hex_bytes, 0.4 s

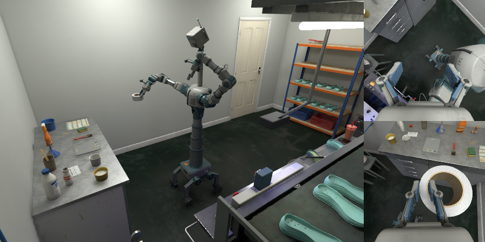R -423 674 2024, -51 64 -57, -73 1 68, 21. L 64 444 1803, -42 90 10, 28 3 96, 96. Base. Camera 1972, 0 43 90, 100 0 0

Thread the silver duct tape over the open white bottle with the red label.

7F48227FA800800800FE581E81E8078008008000007FE7F87FF
